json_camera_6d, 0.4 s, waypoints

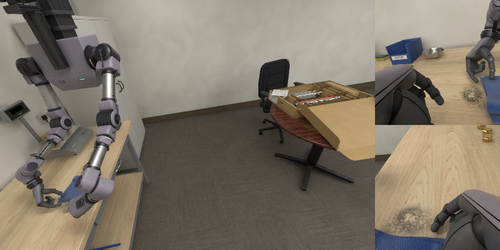R -702 413 862, 72 42 55, -2 81 -59, 19, tips 15 23 125, 23 70 125, 5 44 74, -11 40 66, -27 38 60. L -496 382 744, -28 59 76, 85 -22 48, 24, tips 15 -19 125, 23 -74 126, 5 -43 75, -11 -40 66, -27 -37 60. Base. Camera 900, -13 -82 -55
{"right": {"position": [-0.702, 0.413, 0.862], "rotation": [0.694, -0.412, -0.591, -0.023, 0.807, -0.590], "gripper": 0.019, "thumb": [0.015, 0.023, 0.125], "index": [0.023, 0.070, 0.125], "middle": [0.005, 0.044, 0.074], "ring": [-0.011, 0.040, 0.066], "little": [-0.027, 0.038, 0.060]}, "left": {"position": [-0.496, 0.382, 0.744], "rotation": [-0.451, -0.780, 0.434, 0.847, -0.221, 0.484], "gripper": 0.024, "thumb": [0.015, -0.019, 0.125], "index": [0.023, -0.074, 0.126], "middle": [0.005, -0.043, 0.075], "ring": [-0.011, -0.040, 0.066], "little": [-0.027, -0.037, 0.060]}, "base": [0.000, 0.000, 0.000]}

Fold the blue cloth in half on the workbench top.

{"right": {"position": [-0.702, 0.416, 0.865], "rotation": [0.691, -0.411, -0.595, -0.021, 0.811, -0.585], "gripper": 0.018, "thumb": [0.015, 0.023, 0.125], "index": [0.022, 0.070, 0.126], "middle": [0.005, 0.044, 0.074], "ring": [-0.011, 0.040, 0.065], "little": [-0.027, 0.038, 0.060]}, "left": {"position": [-0.496, 0.382, 0.744], "rotation": [-0.451, -0.780, 0.434, 0.847, -0.221, 0.484], "gripper": 0.024, "thumb": [0.015, -0.020, 0.125], "index": [0.023, -0.073, 0.126], "middle": [0.005, -0.043, 0.075], "ring": [-0.011, -0.040, 0.066], "little": [-0.027, -0.037, 0.060]}, "base": [0.000, 0.000, 0.000]}
